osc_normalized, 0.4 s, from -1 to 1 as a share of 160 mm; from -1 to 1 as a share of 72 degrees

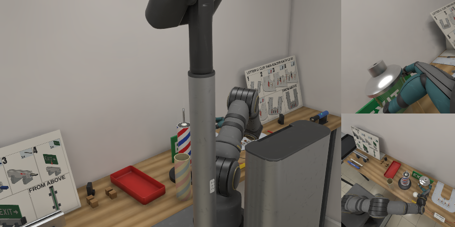R 493 -361 164, 72 64 -26, 66 -75 0, 81, tips 12 -10 103, 18 88 105, 3 90 105. Base. Camera -574 607 831, 75 -54 -39, -60 -80 -6

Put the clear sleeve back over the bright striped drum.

[0.014, 0.013, -0.001, 0.000, 0.000, 0.000, -0.85, -0.001, 0.059, 0.005, 0.000, -0.045, 0.007, 0.000, -0.037, 0.000, 0.000, 0.000, 0.000]
